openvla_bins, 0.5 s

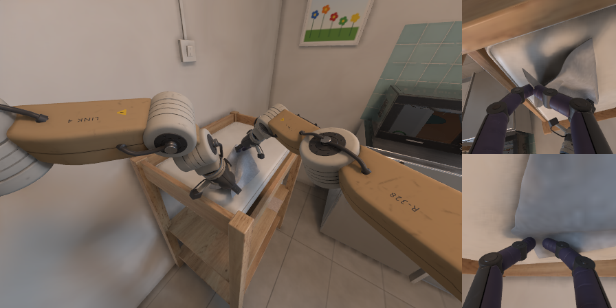R 53 -21 736, -31 31 90, -89 25 -39, 8, tips 0 -12 146, 0 12 147. L 4 99 483, 30 45 84, -68 -52 52, 0, tips 0 0 142, 0 -11 148. Head -10 33. Camera 1305, 0 -84 -55

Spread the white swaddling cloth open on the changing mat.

122 111 106 119 116 113 12 128 131 127 128 127 128 128 128 129 128 128 128 0 128 128 128 128 128 128 128 128
